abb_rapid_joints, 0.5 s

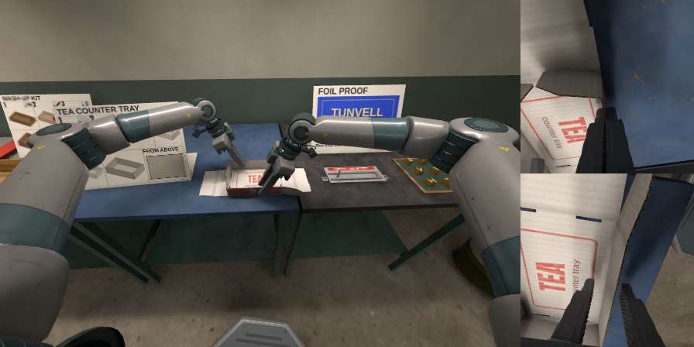R joints 92 25 -95 104 -81 62 -22, 561 41 41, -6 41 -91, -99 -14 0, 35. L joints 87 38 -88 88 -79 69 -36, 691 141 37, 6 -42 -91, 99 14 0, 1. Torso joints 630. Base. Head 6 43. Camera 139 9 510, 72 7 -69, 10 -100 0
T_ROB_R: MoveAbsJ [91.9,24.7,-95.2,103.6,-80.7,62.2,-22.0], vmax, fine, tool0;
T_ROB_R: g_MoveTo 35.1;
T_ROB_L: MoveAbsJ [86.9,38.5,-88.0,87.6,-78.6,69.0,-35.6], vmax, fine, tool0;
T_ROB_L: g_MoveTo 1.0;
Set_torso [629.8];
Set_base [0.0,0.0,0.0];
Set_head [5.5,43.0];

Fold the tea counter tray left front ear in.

T_ROB_R: MoveAbsJ [100.6,27.3,-97.1,107.5,-78.1,74.9,-26.4], vmax, fine, tool0;
T_ROB_R: g_MoveTo 10.6;
T_ROB_L: MoveAbsJ [86.8,38.4,-87.9,87.4,-78.5,69.1,-35.7], vmax, fine, tool0;
T_ROB_L: g_MoveTo 0.1;
Set_base [0.0,-0.1,0.0];
